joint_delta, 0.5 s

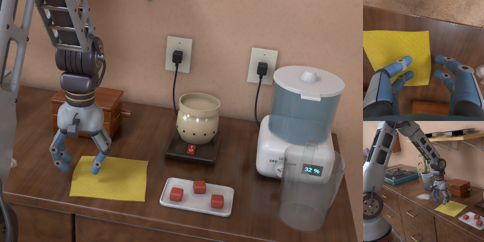R joints 0 25 120 0 35 -100, 763 3 38, 1 0 -100, -18 98 0, 45, tips 18 -31 147, 18 31 146, -18 31 146, -18 -30 146. Torso joints 365. Camera -133 -326 650, 88 12 -46, 17 -98 8

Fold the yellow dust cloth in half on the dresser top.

R496531498500470504501t500500500i500500500m500500500r500500500
